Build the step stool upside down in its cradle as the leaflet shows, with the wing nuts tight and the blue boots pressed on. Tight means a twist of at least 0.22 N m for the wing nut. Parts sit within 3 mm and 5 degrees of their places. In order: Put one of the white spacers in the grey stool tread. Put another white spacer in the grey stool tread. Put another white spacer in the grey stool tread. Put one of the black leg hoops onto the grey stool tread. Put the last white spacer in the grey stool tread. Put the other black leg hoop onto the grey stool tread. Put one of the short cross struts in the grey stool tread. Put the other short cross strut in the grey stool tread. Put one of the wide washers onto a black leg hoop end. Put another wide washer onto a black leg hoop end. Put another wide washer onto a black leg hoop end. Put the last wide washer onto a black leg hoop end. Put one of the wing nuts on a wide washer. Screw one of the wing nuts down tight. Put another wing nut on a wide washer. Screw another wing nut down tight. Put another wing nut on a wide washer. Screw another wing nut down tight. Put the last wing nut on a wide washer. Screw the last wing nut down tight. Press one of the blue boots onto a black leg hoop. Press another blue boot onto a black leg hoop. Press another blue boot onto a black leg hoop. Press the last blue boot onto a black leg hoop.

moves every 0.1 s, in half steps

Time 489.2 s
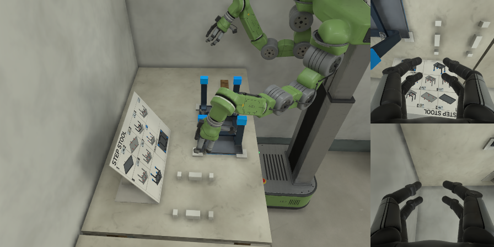C545 R531687604440580507492503400042t518471647i518529646m482529646r482471646e616698588 L508698416470595509491507401041t519529647i518471647m482471647r482529647e585672447

hold
hold
hold
hold
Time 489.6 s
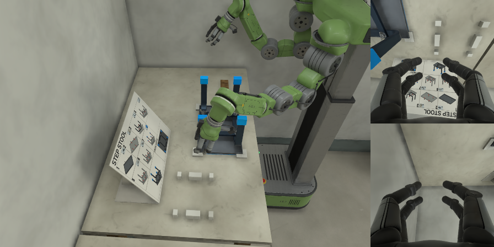C545 R531687604440580507492503400042t518471647i518529646m482529646r482471646e616698588 L508698416470595509491507401041t519529647i518471647m482471647r482529647e585672447

done
